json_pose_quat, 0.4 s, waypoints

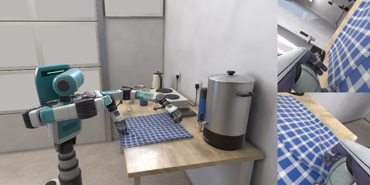R 360 222 909, 5 16 -99, 93 -38 -1, 49, tips 15 14 122, 21 80 123, 4 77 123, -12 78 120, -28 80 107. L 624 523 910, 53 1 -85, -70 58 -42, 36, tips 14 -22 122, 21 -73 123, 4 -72 123, -13 -73 120, -27 -73 108. Camera 1087 -608 1478, -56 78 -28, 82 57 -2
{"right": {"position": [0.360, 0.222, 0.909], "rotation": [0.051, -0.827, -0.555, -0.067], "gripper": 0.049, "thumb": [0.015, 0.014, 0.122], "index": [0.021, 0.080, 0.123], "middle": [0.004, 0.077, 0.123], "ring": [-0.012, 0.078, 0.120], "little": [-0.028, 0.080, 0.107]}, "left": {"position": [0.624, 0.523, 0.910], "rotation": [0.246, -0.441, 0.855, -0.119], "gripper": 0.036, "thumb": [0.014, -0.022, 0.122], "index": [0.021, -0.073, 0.123], "middle": [0.004, -0.072, 0.123], "ring": [-0.013, -0.073, 0.120], "little": [-0.027, -0.073, 0.108]}}

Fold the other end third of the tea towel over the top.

{"right": {"position": [0.338, 0.242, 0.954], "rotation": [0.063, -0.794, -0.604, -0.040], "gripper": 0.050, "thumb": [0.015, 0.015, 0.121], "middle": [0.004, 0.080, 0.123], "ring": [-0.012, 0.081, 0.119], "little": [-0.027, 0.082, 0.107]}, "left": {"position": [0.594, 0.543, 0.950], "gripper": 0.035, "middle": [0.004, -0.073, 0.122], "little": [-0.027, -0.075, 0.108]}}
